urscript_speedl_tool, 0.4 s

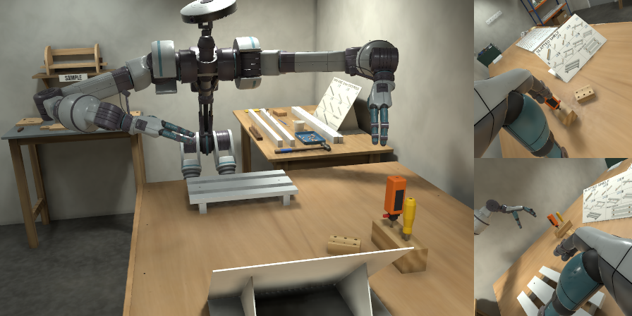R -222 418 1578, 72 42 55, 61 0 -79, 119, tips 21 -14 152, 30 129 154, 6 130 155. L 432 396 1403, 0 100 -2, 19 2 98, 119, tips 21 13 152, 30 -128 154, 6 -129 155. Base. Camera 1496, -1 31 95, 100 3 0

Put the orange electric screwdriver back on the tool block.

speedl(in_tool([0.000, 0.000, 0.000, 0.00, 0.00, 0.00]), a=5) # right
rq_move(0) # right
set_thumb([0.000, 0.000, 0.000]) # right
set_index([0.000, 0.000, 0.000]) # right
set_middle([0.000, 0.000, 0.000]) # right
speedl(in_tool([0.017, 0.069, -0.015, 0.00, -0.02, 0.06]), a=5) # left
rq_move(0) # left
set_thumb([0.000, 0.000, 0.000]) # left
set_index([0.000, 0.000, 0.000]) # left
set_middle([0.000, 0.000, 0.000]) # left
set_base([0.000, 0.000, 0.000])
